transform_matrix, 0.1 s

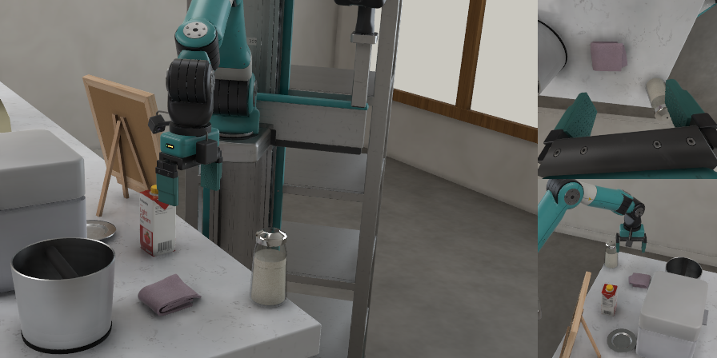R 734 -38 1117, 0 1 -100, -91 42 1, 94. Camera 1817 310 1524, -93 -18 -32, -21 98 5
matrix: -0.421 -0.907 -0.003 0.734 -0.907 0.421 0.006 -0.038 -0.004 0.006 -1.000 1.117; gripper: 0.094

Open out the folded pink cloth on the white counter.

matrix: -0.207 -0.978 0.004 0.768 -0.978 0.207 -0.003 -0.085 0.002 -0.005 -1.000 1.096
